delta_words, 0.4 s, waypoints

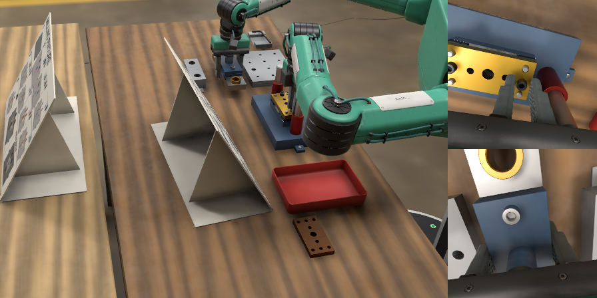R 62 930 1614, -1 100 0, -97 -1 -24, 56. L 234 871 1341, -1 100 0, 31 0 -95, 19. Camera 958, 3 61 79, 100 -5 0

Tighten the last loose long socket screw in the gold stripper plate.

R right 1 up 8 tipaway 0 close 10 L up 2 ccw 39 close 19
